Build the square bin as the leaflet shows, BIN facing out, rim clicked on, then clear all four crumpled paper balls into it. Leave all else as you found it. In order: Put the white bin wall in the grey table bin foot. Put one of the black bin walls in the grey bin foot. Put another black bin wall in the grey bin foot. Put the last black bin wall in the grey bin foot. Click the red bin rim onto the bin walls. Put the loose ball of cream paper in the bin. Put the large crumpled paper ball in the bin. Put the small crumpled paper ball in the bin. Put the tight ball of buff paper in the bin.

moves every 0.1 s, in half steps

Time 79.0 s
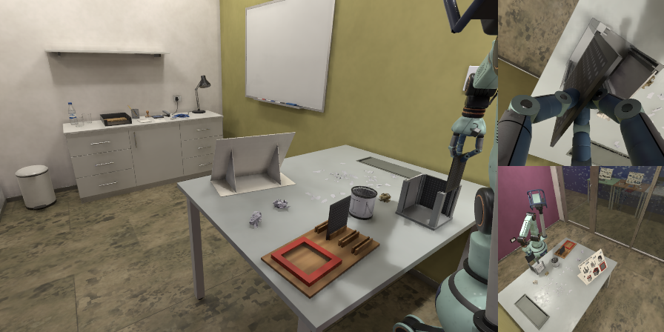C522 R688583482501600501443499582000t500491645i504504645m494504644e647496407

R500510500
hold
hold
hold
R500506500
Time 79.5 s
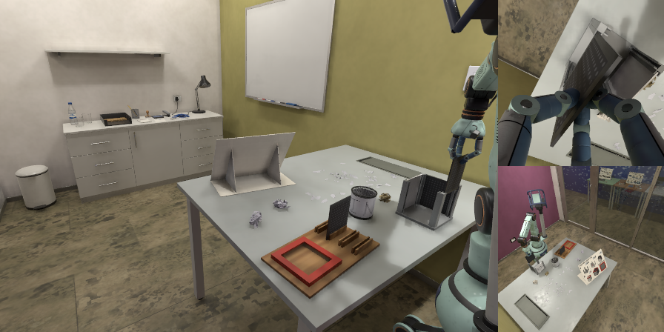C522 R688584482501600502443499582000t500491645i504504645m494504644e647496408

R500512500
R502516501
R502518501
R500520500
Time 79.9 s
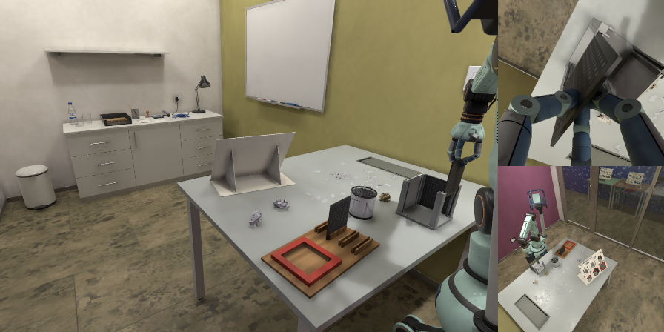C522 R688588482501600501443499582000t500491645i504504645m494504644e648496409

R500522500
R500524500
R498528499
R501534498
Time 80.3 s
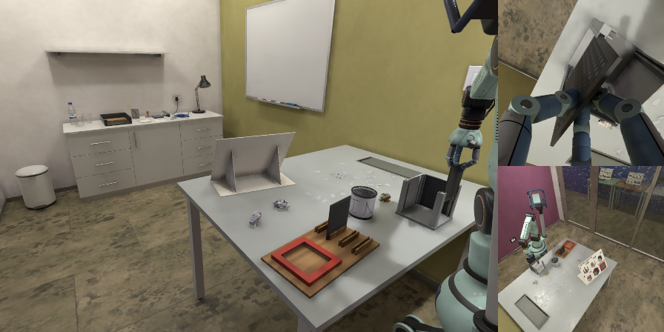C522 R688593482501600501443499582000t500491645i504504645m494504644e649496411

R503538499
R502538501
R500540500
R500540500
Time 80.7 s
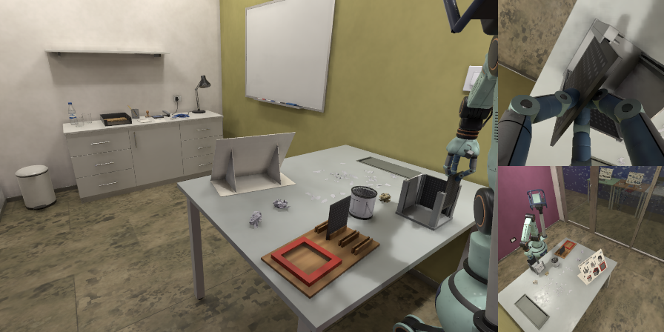C522 R688602482501600501443499582000t500491645i504504646m495504644e650496415

R500540500
R500538500
R500532500
R502528501
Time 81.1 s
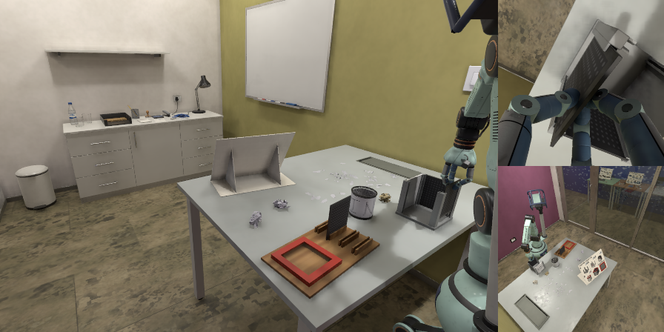C522 R688610481501600501443499582000t500491645i504504646m495504644e652497419

R502526501
R502520501
R502514501
R502510501
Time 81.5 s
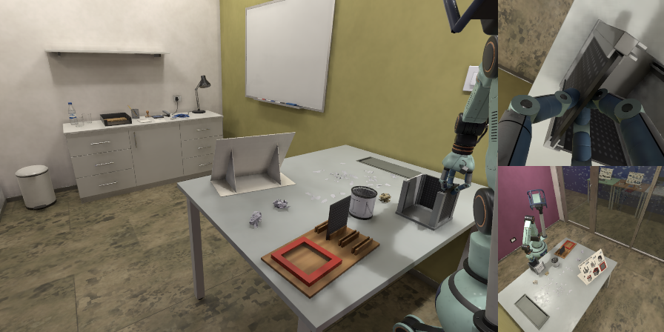C522 R688615481501600502443499582000t500491645i504504646m495504644e653498422

R502508501
R502506501
hold
hold
